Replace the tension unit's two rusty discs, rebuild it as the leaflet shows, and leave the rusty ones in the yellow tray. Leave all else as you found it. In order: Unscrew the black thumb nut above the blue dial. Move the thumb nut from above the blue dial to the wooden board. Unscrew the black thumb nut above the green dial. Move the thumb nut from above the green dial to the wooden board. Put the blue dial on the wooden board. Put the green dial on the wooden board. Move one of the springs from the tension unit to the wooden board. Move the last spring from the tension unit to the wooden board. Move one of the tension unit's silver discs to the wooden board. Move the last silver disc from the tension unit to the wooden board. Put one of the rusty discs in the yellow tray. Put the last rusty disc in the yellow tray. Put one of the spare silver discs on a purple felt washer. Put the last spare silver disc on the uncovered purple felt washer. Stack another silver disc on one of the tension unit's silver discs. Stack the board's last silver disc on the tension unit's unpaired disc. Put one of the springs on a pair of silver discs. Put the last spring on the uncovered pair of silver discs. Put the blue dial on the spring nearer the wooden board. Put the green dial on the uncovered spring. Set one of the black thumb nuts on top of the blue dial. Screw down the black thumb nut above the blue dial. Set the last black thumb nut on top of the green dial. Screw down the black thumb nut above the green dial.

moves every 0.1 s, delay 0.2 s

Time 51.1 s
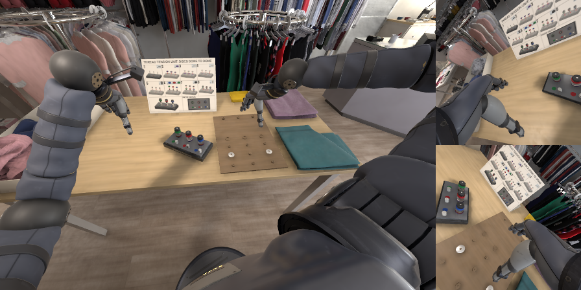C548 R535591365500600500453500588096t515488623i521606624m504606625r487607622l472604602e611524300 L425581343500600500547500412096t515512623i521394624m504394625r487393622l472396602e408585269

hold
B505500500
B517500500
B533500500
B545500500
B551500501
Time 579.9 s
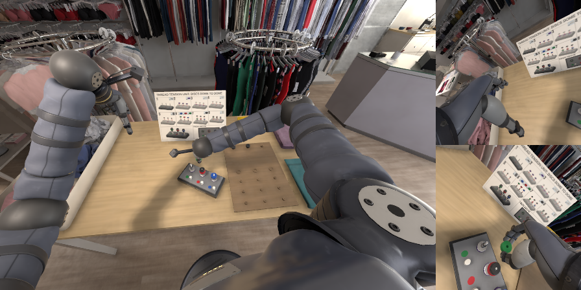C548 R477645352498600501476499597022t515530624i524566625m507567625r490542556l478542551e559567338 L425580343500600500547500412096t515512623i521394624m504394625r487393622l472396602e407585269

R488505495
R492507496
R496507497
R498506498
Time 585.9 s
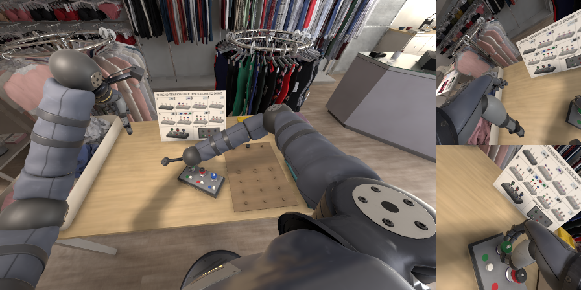C548 R468656349498600497476502597027t515527624i524569625m506569625r490543556l478542551e549575338 L425580343500600500547500412096t515512623i521394624m504394625r487393622l472396602e407585269

Rm501501500l501498504
Rr500500502l501498503
Rr500500502l501499503
Rr500500502
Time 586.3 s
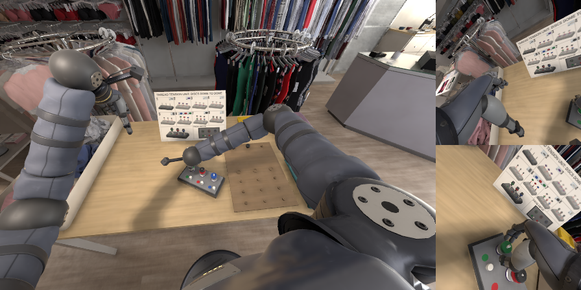C548 R468656349498600497476503597036t515521624i524572625m506573625r490541561l479539556e549575338 L425580343500600500547500412096t515512623i521394624m504394625r487393622l472396602e407585269

Rr500500502
Rr500500502l500500501
R500499499
R500496499r500499501l500501501
R500492500r500499501
R500489500
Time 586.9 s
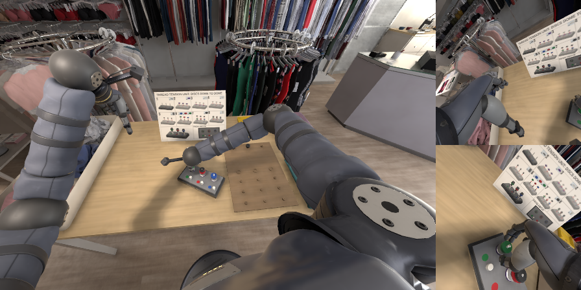C548 R468656349498600497476503597036t515521624i524572625m507573625r490541565l479538559e549575338 L425580343500600500547500412096t515512623i521394624m504394625r487393622l472396602e407585269

R501485500
R502480501
R507481506
R517489513e517488501
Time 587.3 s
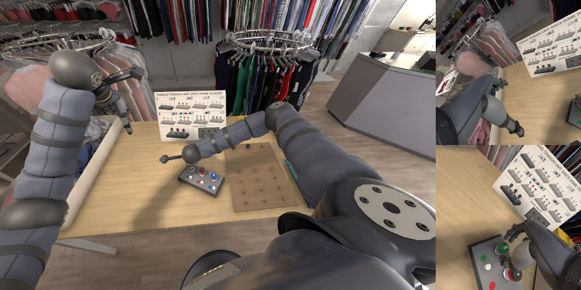C548 R468651349498600497476502597036t515521624i524572625m507573625r490540566l479539559e550572338 L425580343500600500547500412096t515512623i521394624m504394625r487393622l472396602e407585269

R527496520
R534497524
R538497527
R538498528e534490494
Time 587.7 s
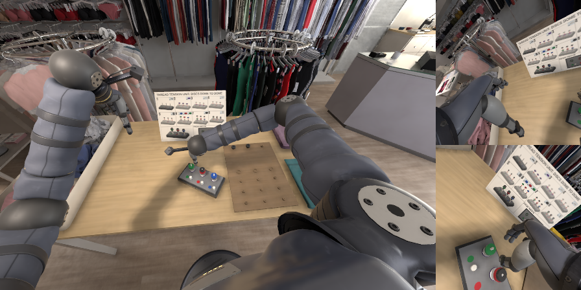C548 R475646354498600497476502597036t515521624i524572625m507573625r490540566l479539559e558568338 L425580344500600500547500412096t515512623i521394624m504394625r487393622l472396602e407585269

R538501528
R538505528500500499500
R538508528
R539510528501500499500e522499491
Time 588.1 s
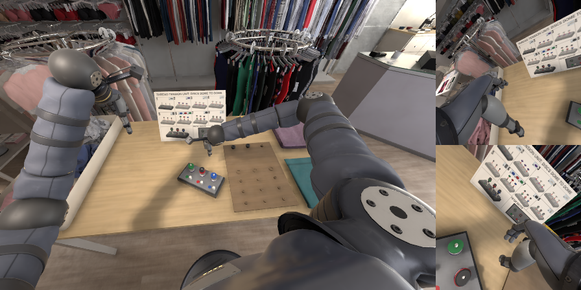C548 R491645366498600497476502597036t515521624i524572625m507573625r490540566l479539559e573564336 L425580343500600500547500412096t515512623i521394624m504394625r487393622l472396602e407584269

R538511528502500499500e518498492
R536511527e517500492
R533510524501500500500e514501493
R528508520e511500494
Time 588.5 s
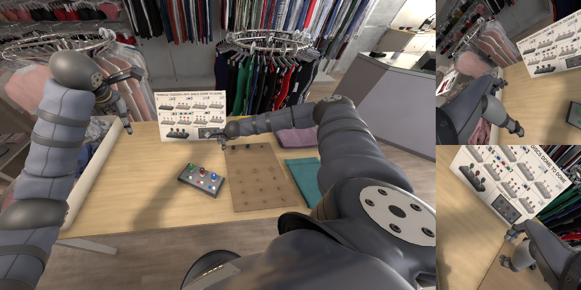C548 R509650379499600498476502597036t515521624i524572625m507573625r490540566l479539559e583564332 L425581343500600500547500412096t515512623i521394624m504394625r487393622l472396602e407585269

R523507516501500499500e507501496
R518508512e504502498
R512510508501500500500e501503499
R506511506
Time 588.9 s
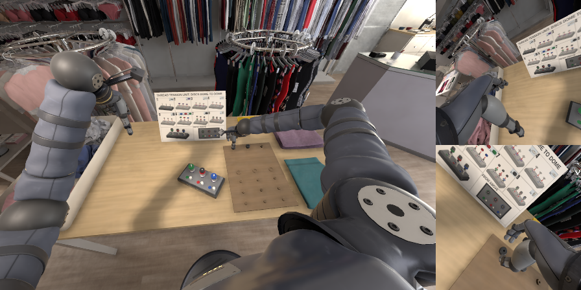C548 R521654388500600499476501597036t515521624i524572625m507573625r490540566l479539559e588565329 L425581343500600500547500412096t515512623i521394624m504394625r487393622l472396602e407585269

R503512504
R500512501
R499511500
R500509500
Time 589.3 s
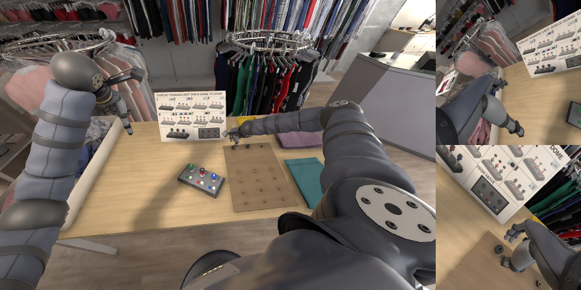C548 R525659391500600500476500597036t515521624i524572625m507573625r490540566l479539559e587567329 L425581343500600500547500412096t515512623i521394624m504394625r487393622l472396602e407585269

R500506500
hold
hold
hold
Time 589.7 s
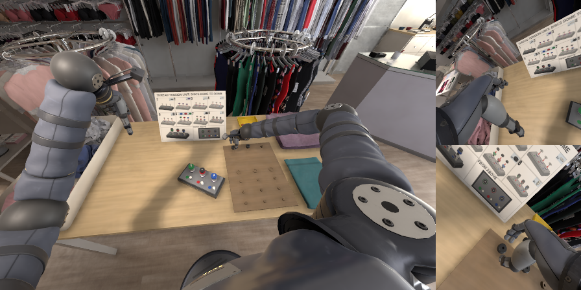C548 R525663392500600500476500597036t515521624i524572625m507573625r490540566l479539559e586569330 L425581343500600500547500412096t515512623i521394624m504394625r487393622l472396602e407585269

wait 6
Re501500500 Le501502502
R500499500 L500499500
Re503503499 Le501502503
Re504505499 Le501503504
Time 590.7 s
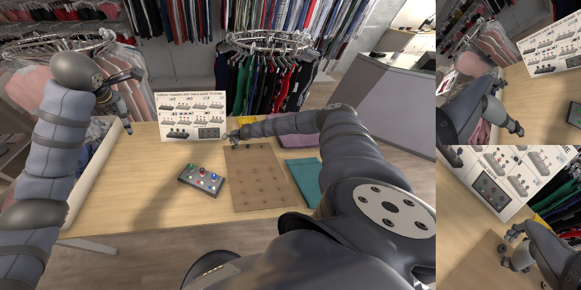C548 R525663392500600500476500597036t515521624i524572625m507573625r490540566l479539559e586569330 L425580343500600500547500412096t515512623i521394624m504394625r487393622l472396602e407585269

Re505507498 Le501504504
Re506508498 Le501504505
Re506509498 Le501505505
Re506510498 Le501505506
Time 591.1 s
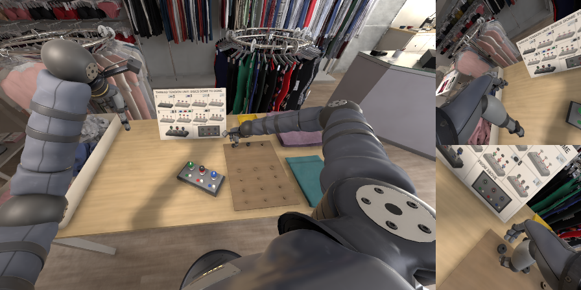C548 R525658392500600500476500597036t515521624i524572625m507573625r490540566l479539559e588566329 L425576344500600500547500412096t515512623i521394624m504394625r487393622l472396602e408582270

Re506510497 Le501504505
Re506511497 Le498501504
Re506511497 Le495499502
Re506512497 Le494498501
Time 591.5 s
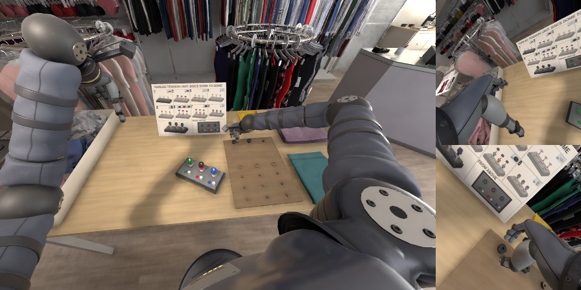C548 R525650392500600500476500597036t515521624i524572625m507573625r490540566l479539559e590563328 L425568344500600500547500412096t515512623i521394624m504394625r487393622l472396602e408576273

Re506512497 Le495498501
Re505514497 Le497499501
Re505512497 Le497499500
Re504511498 Le498500500
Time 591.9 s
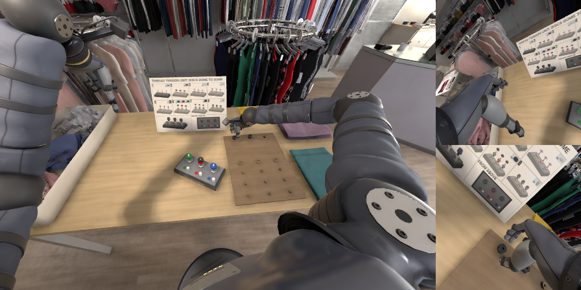C548 R525641392500600500476500597036t515521624i524572625m507573625r490540566l479539559e593559327 L425558344500600500547500412096t515512623i521394624m504394625r487393622l472396602e406566273

Re504513497 Le500501501
Re503511498 Le500501501
Re502508499 Le501501500
R501501500e502507499 L500501499e501502500
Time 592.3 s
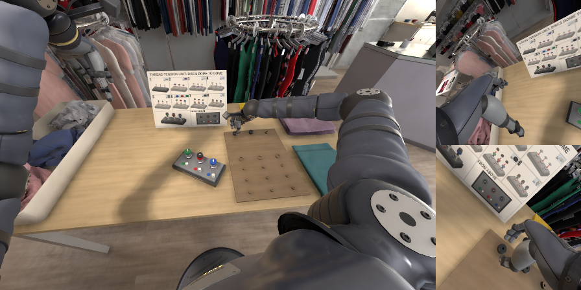C548 R525633392500600500476500597036t515521624i524572625m507573625r490540566l479539559e595557326 L425551344500600500547500412096t515512623i521394624m504394625r487393622l472396602e405558274

Re502505499
hold
Re500501500 Le500500500
hold
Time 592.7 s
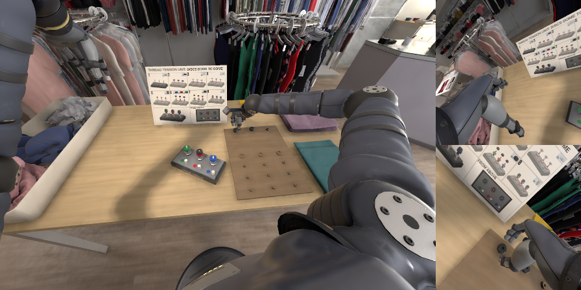C548 R525628392500600500476500597036t515521624i524572625m507573625r490540566l479539559e596555325 L425546343500600500547500412096t515512623i521394624m504394625r487393622l472396602e406554274

hold
hold
L500500500
hold
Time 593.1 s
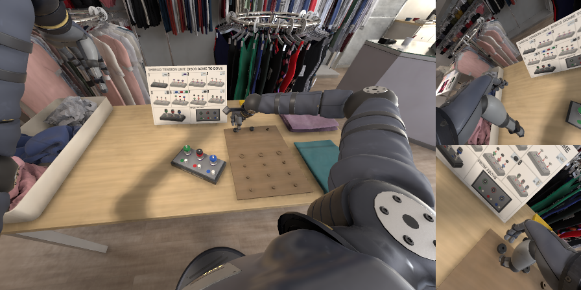C548 R525628392500600500476500597036t515521624i524572625m507573625r490540566l479539559e596555325 L425546343500600500547500412096t515512623i521394624m504394625r487393622l472396602e406553274

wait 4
R500502499t500501500
R500504499t501506500i500497500m500498500r500500499l500500499
R499505500t500502500i500499500m500499500r501500500l500499500
R500505501t500506499i500496500m500497500r500500498l500500499
R500506500t500498500i500501500m500500501r500500501l500500501
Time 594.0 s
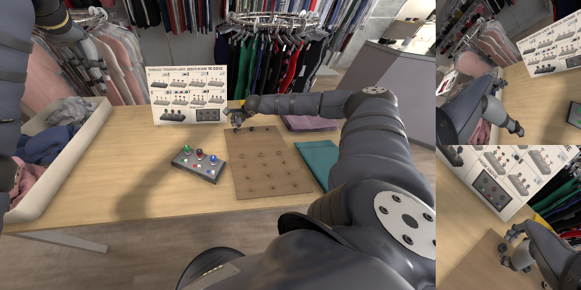C548 R525629391500600500476500597032t515524624i524571625m507572625r490540565l479539559e596555325 L425546343500600500547500412096t515512623i521394624m504394625r487393622l472396602e406553274

R500506500i500501500
R500505500i500501500
R500504500
hold
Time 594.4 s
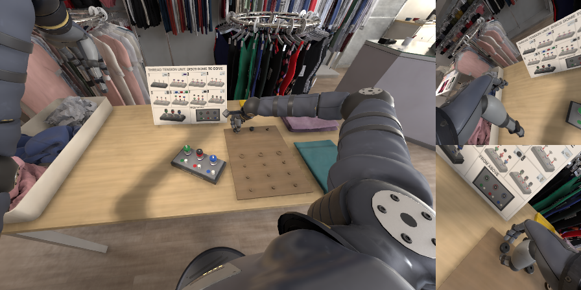C548 R525632392500600500476500597032t515524624i524571625m507571626r490540566l479539560e595556326 L425546343500600500547500412096t515512623i521394624m504394625r487393622l472396602e406553274

R500501500
Rt500504500i500496500m500496499
Rt500503500i500498500m500497499r500500499l500500499
Ri500498500m500497500r499500500l501500500
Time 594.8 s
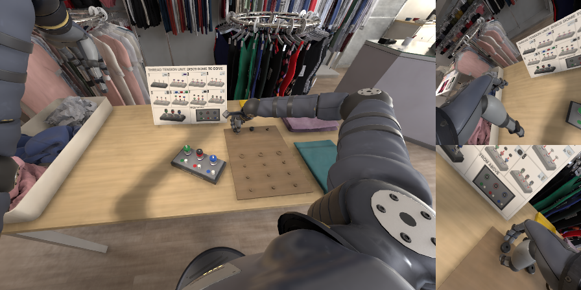C548 R525633392500600500476500597033t515523624i524570625m507571626r490540566l479539560e595557326 L425546343500600500547500412096t515512623i521394624m504394625r487393622l472396602e406553274

Rt500503500i500498500m500498500r500500499
Rt500508498i499496499m500496499r500500498l500500498
Rt500501500i500499500m500499500r501500500l499500500
Rt500501500i500497500m500497500r500500501l500500501
Rt500501500i500499500m500499500r500500501l500500501
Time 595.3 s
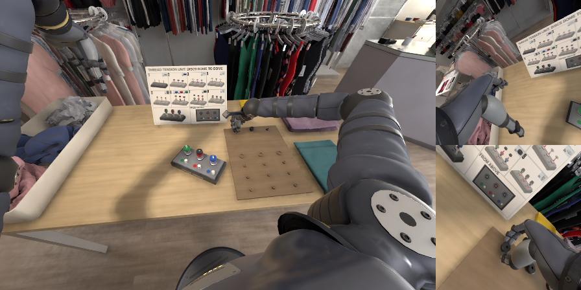C548 R525633392500600500476500597022t515529624i524566625m507566625r490540565l479539559e595557326 L425546343500600500547500412096t515512623i521394624m504394625r487393622l472396602e406553274

Rt501507498i500497499m499496498r500500498l501501498
Rt501512497i499495499m499495498r500500497
Ri499495499r500500497l501500497
Rt500511497i499494498m500494498r500500497l500500498
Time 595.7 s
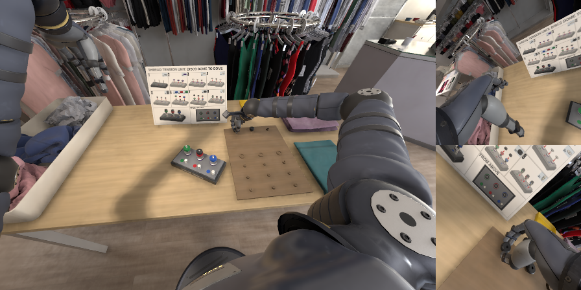C548 R525633392500600500476500597020t515530624i524565625m506565625r490540565l479539559e595557326 L425546343500600500547500412096t515512623i521394624m504394625r487393622l472396602e406553274

Rr500500497l500500498
Rr500500497l500500498
Rr500500497l500501498
hold
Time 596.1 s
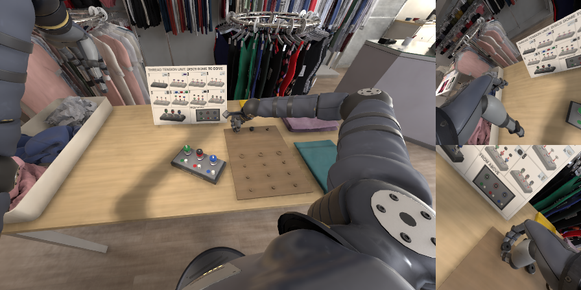C548 R525633392500600500476500597018t515531623i523564625m506565625r490540561l479540556e595557326 L425546343500600500547500412096t515512623i521394624m504394625r487393622l472396602e406553274

Rr500501498l500501498
R500499500
R500498500
R500496500r499501498l500501498
R500494499
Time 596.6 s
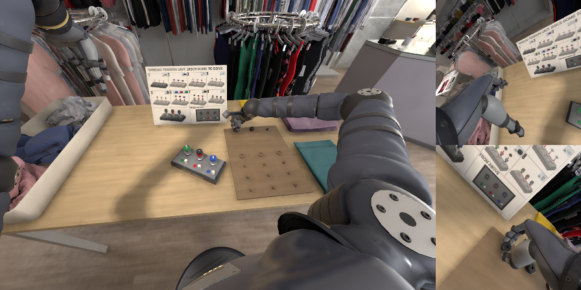C548 R525633392500600500476500597018t515531623i523564624m506565625r491541558l479541553e595557326 L425546343500600500547500412096t515512623i521394624m504394625r487393622l472396602e406553274

R500493499
R500493500r500502499
R500494500
hold
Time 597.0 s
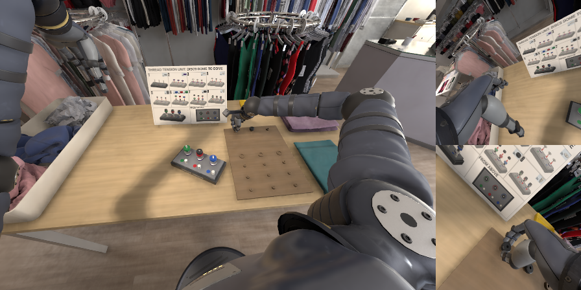C548 R525630392500600500476500597018t515531623i523564624m506565625r490542556l478542551e595556325 L425546343500600500547500412096t515512623i521394624m504394625r487393622l472396602e406553274

R500499500
hold
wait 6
R500498499
R500495499
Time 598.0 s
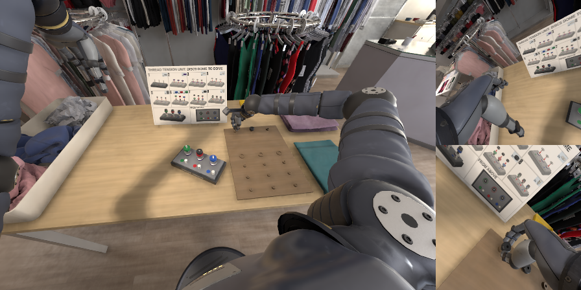C548 R525629392500600500476500597018t515531623i523564624m506565625r490543555l478542551e596556325 L425546343500600500547500412096t515512623i521394624m504394625r487393622l472396602e406553274

R501489500
R500484499
R497483492
R493484483
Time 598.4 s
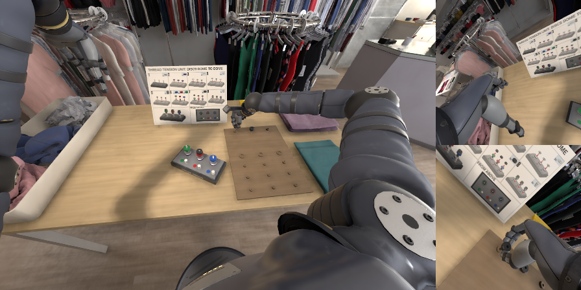C548 R525625392500600500476500597018t515531623i523564624m506565625r490543555l478542551e596555325 L425546343500600500547500412096t515512623i521394624m504394625r487393622l472396602e406553274

R489486474e503493497
R486487468
R484488463
R484489460
